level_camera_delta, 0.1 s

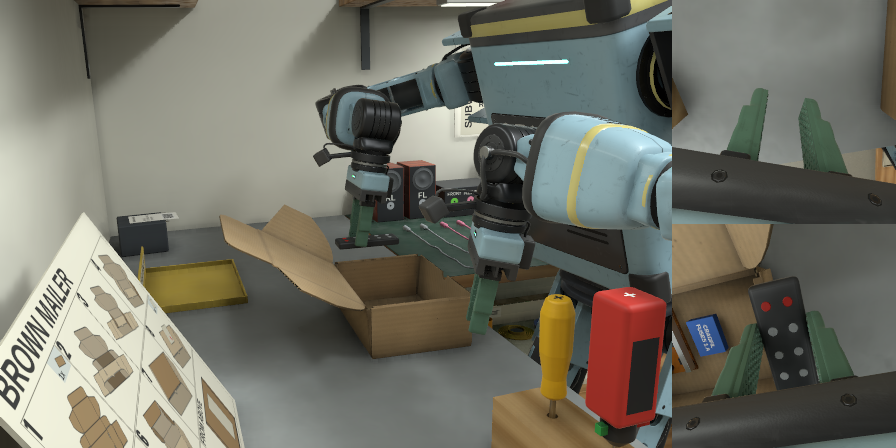R 31 290 1083, -17 98 -4, -22 0 98, 37. L 168 307 732, -18 98 2, 12 0 99, 27. Base. Camera 1230, -1 24 97, 100 3 0

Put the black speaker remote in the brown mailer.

R512505467500500500495 L500500500 B500500500
